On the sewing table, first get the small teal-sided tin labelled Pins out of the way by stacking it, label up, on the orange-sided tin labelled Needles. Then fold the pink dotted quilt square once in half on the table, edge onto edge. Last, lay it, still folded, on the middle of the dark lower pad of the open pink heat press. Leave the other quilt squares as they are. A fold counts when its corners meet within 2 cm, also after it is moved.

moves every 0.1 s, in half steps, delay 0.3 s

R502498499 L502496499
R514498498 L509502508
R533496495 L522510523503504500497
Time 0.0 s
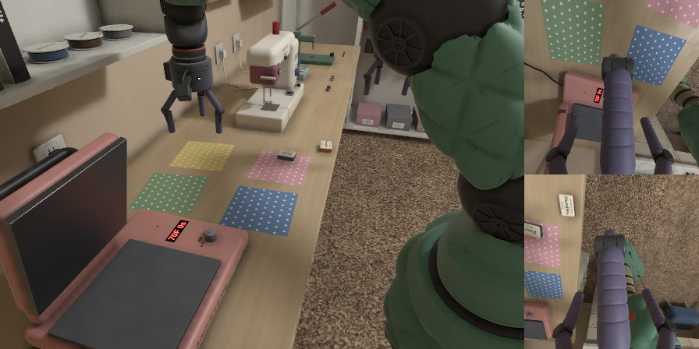C533 R583577474500600500588500547102e637474418 L465576419500600500588500547102e506479350

R560496493 L542522546506506500500
R587496491 L562532565507510499496
R604498489 L578542584510510499500
R614498488 L585548595511512498500
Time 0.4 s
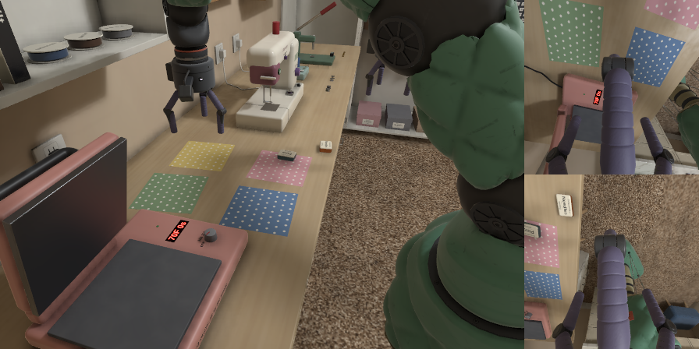C533 R584577474500600500588500547102e638474418 L466577420500600500588500547102e506479351

R617498489 L589552600513514497500
R619498487 L591554601514514498500
R619498487 L592554603514514498500
R620496486 L593554602514514498496
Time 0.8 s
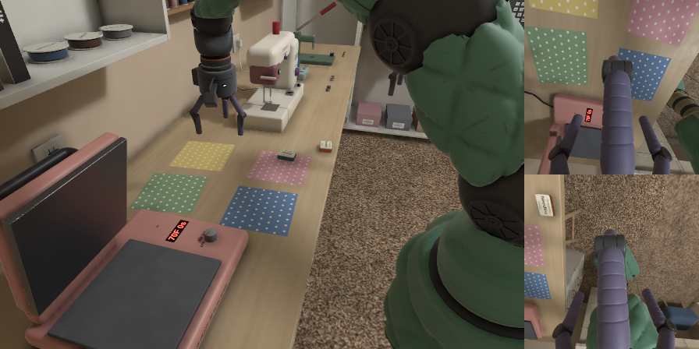C533 R601577473500600500588500547102e647471414 L478585434501600505591497541098e508482358

R619496487 L592552603513514497500
R619496487 L592552603513514497500
R619496487 L591554601514514498500
R616496487 L591554601513512499500
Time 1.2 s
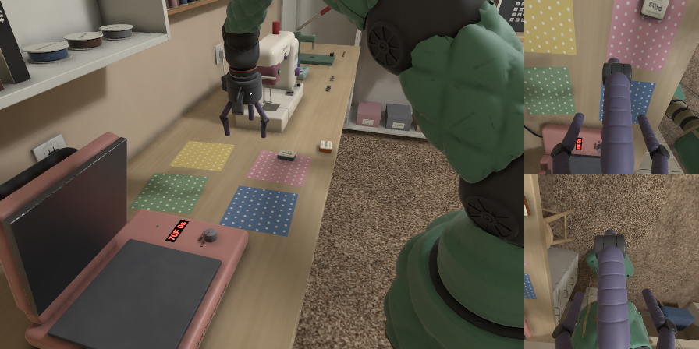C533 R620577471500600500588500547102e657468409 L492593450503599512594493533094e512488369

R603498488 L589552600513512499500
R584496490 L587550597513512497500
R557498493 L575544583511512498500
R532496494 L558534567510510499500
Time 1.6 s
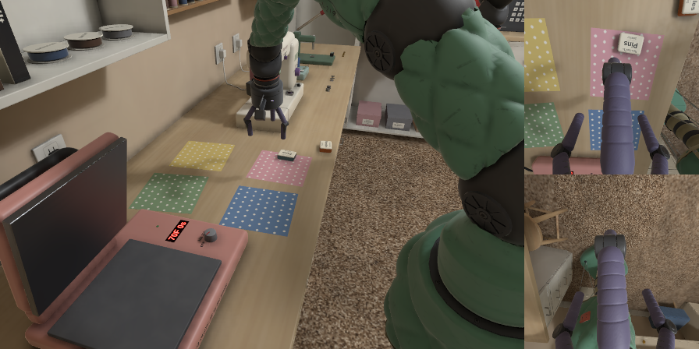C533 R638577469500600500588500547102e665466403 L507602467505598517596490526094e517496380

L538520544507506499500
L520510523
hold
hold
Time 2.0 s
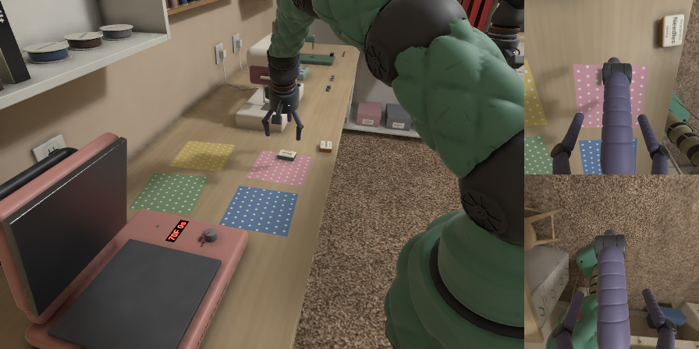C533 R647577468500600500588500547102e668465400 L518609480507597522597489520094e523505390

hold
hold
hold
hold
R499494496 L499494496
